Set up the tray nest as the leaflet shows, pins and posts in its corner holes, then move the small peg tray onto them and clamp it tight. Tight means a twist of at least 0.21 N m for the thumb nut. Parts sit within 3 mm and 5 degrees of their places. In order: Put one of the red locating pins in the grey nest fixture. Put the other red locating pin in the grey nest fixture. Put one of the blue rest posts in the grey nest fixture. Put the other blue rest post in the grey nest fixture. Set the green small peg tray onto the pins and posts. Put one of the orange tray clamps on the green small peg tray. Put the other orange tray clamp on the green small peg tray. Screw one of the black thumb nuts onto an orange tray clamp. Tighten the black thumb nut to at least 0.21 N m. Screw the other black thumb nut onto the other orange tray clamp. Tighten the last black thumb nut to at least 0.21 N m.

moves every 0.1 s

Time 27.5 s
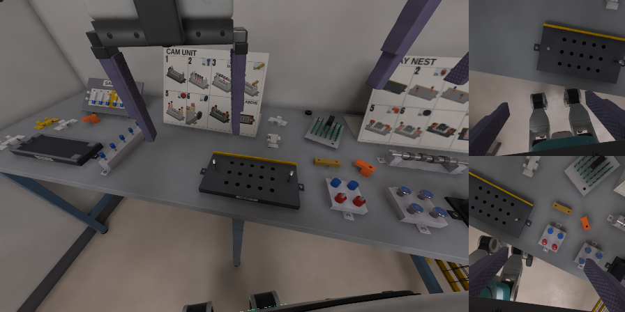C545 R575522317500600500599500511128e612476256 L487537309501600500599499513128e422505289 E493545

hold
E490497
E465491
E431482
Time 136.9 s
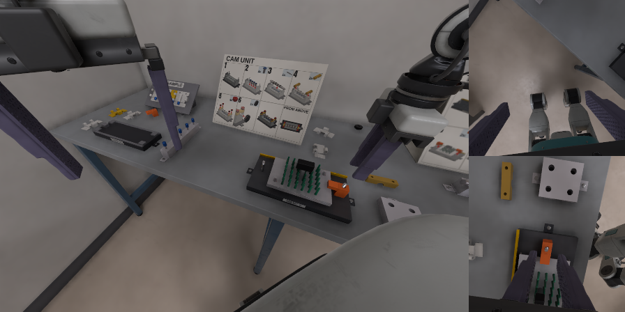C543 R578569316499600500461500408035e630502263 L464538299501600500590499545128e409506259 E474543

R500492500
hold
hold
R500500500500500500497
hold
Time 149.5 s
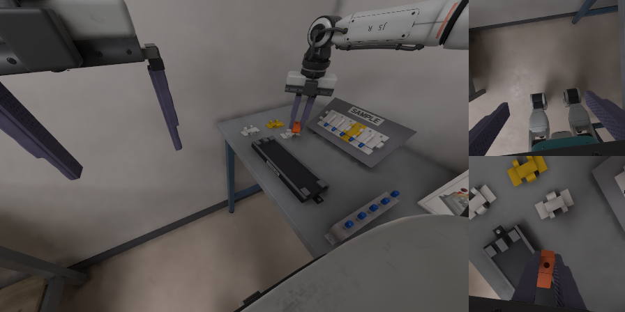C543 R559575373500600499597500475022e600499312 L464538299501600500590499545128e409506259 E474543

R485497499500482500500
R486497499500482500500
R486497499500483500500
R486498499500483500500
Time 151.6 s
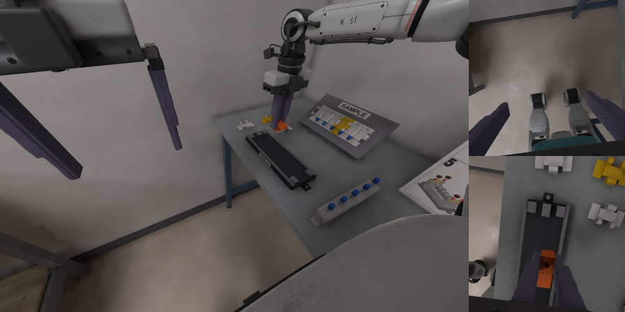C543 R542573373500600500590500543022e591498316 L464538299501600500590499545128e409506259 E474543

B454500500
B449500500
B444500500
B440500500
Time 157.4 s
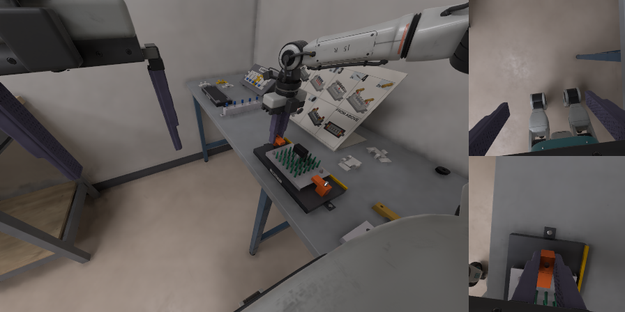C543 R543587371500600500590500543022e593502317 L464538299501600500590499545128e409506259 E474543

R500506500
R500506500
R500505500
R500504500
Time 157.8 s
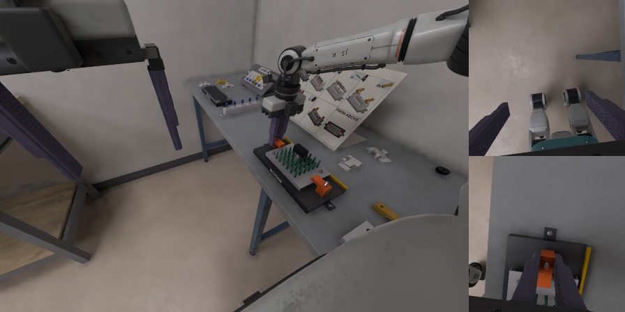C543 R543590371500600500591500543022e593502318 L464538299501600500590499545128e409506259 E474543

R500504500
R500504500
R500504500
R500503500
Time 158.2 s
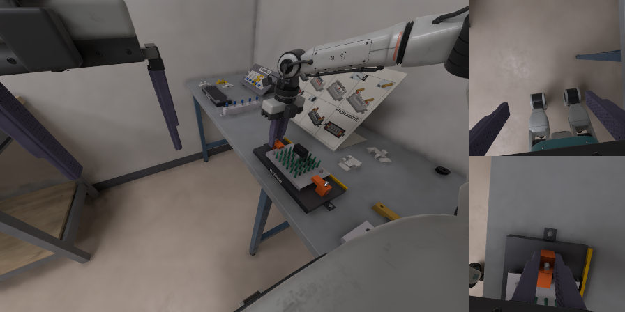C543 R543592371500600500590500543022e593503318 L464538299501600500590499545128e409506259 E474543

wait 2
R500501500500500500515
R500500500500500500513
hold
R500499500
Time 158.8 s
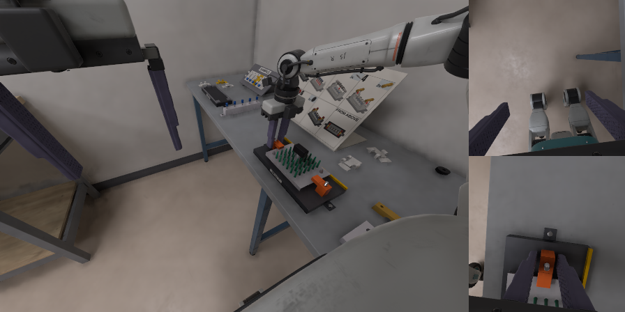C543 R543592371500600500591500543037e593503318 L464538299501600500590499545128e409506259 E474543

R500492500
R500482500500500500504
R500467500
R500459499
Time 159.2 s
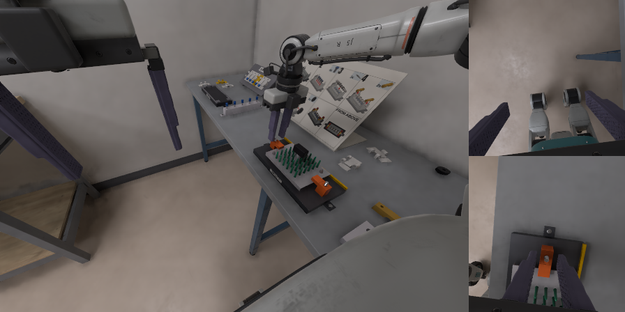C543 R543581371500600500590500543035e593500316 L464538299501600500590499545128e409506259 E474543

R500471499
hold
hold
R500501500
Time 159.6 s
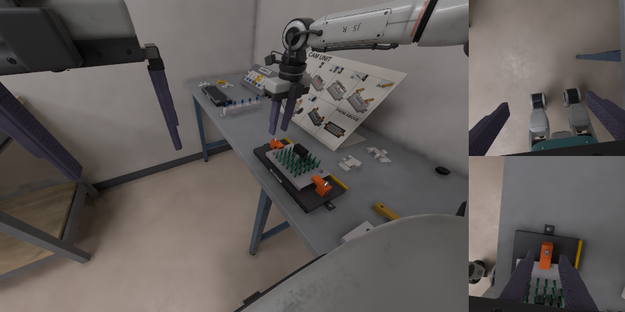C543 R543576371500600500591500543040e593498315 L464538299501600500590499545128e409506259 E474543

hold
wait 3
Re498495498
Re495490497
R502498499500502500508
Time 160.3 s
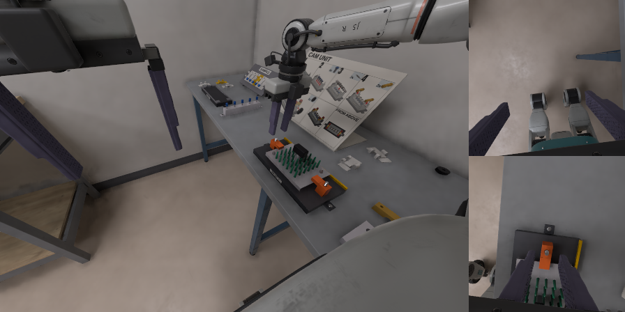C543 R543577370501600500590500543040e592496315 L464538299501600500590499544128e409506259 E474543

R514492496501509500500
R526486493502515501500
R530483492503517501500
R531485491502517500500
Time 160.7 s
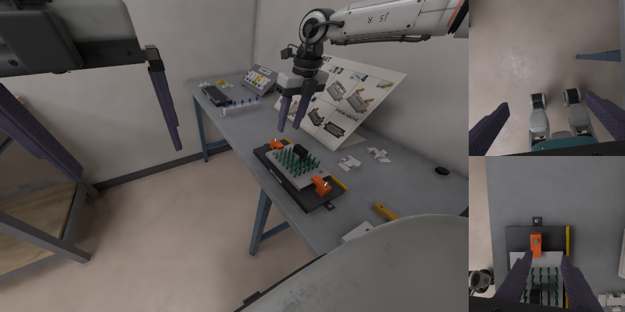C543 R552572368499600503597500525048e600495308 L464538299501600500590499545128e408506259 E474543

R535492490502518499500
R538498487502518499500
R540500486501517499500
R540501485501517499500
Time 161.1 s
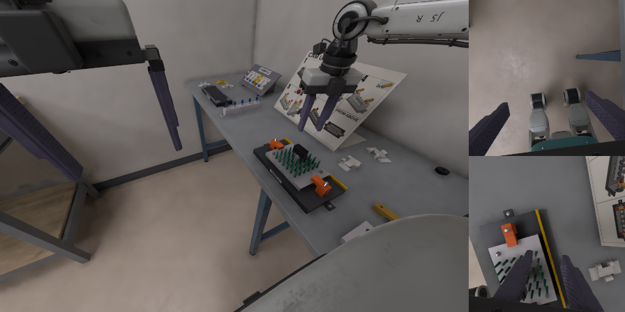C543 R569569362501600506600499498048e613499299 L464538299501600500590499545128e408506259 E474543

R540501485502517498500e527518477
R540501485502517498500
R540501485501518498500e522521478
R540501486501518498500e518516477
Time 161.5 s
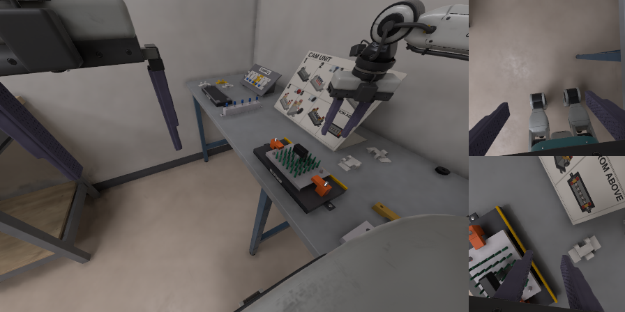C543 R586570355504600508596499472048e625509289 L464538299501600500590499545128e409506259 E474543

R540500485502517498500e514502472
R541500484502517498500
R543500483501518498500
R542501484501518498500
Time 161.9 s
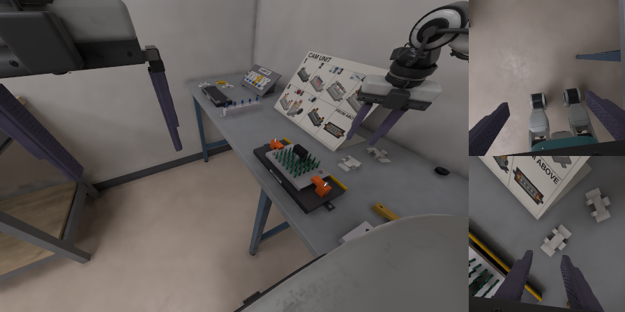C543 R603571348508599510586498448048e630507275 L464538299501600500590499545128e408506259 E474543

R541501484502518498500
R540501484502517498500
R540500484502517499500
R540499485502517499500
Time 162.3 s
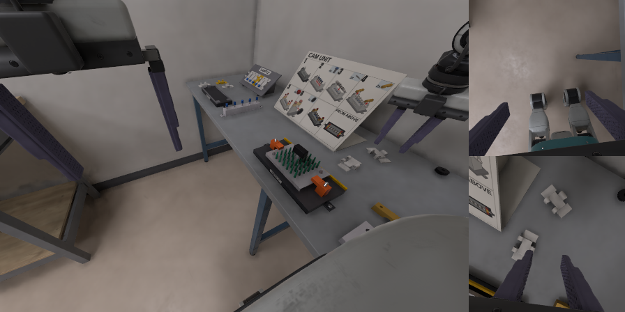C543 R621571341512599510569499428048e631502262 L464538299501600500590499545128e409506259 E474543

R539500485502517498500
R539501487501516498500
R540505493501511499500
R541510499501506499500
